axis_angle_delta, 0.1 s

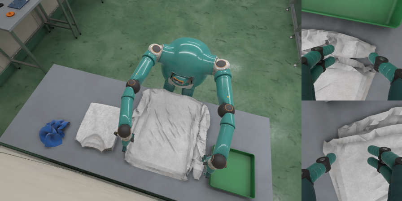R 705 -222 108, 5 0 -100, -100 5 -5, 55, tips 0 -37 145, 12 36 147, -12 36 147. L 694 283 98, 0 0 -100, 99 14 0, 59, tips 0 39 146, 12 -38 147, -12 -38 147. Base. Camera 922 -10 1218, -45 -13 -88, -30 96 1

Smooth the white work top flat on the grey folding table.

right position: 0.0 0.0 0.0; rotation: -0.77 0.04 -0.64 0.1; gripper: 5.6; thumb: 0.0 0.0 0.0; index: 0.0 0.1 0.0; middle: 0.0 0.0 0.0
left position: 0.0 0.0 -0.1; gripper: 6.0; thumb: 0.0 0.0 0.0; index: 0.0 0.0 0.0; middle: 0.0 0.0 0.0
base: 0.3 1.5 -3.5
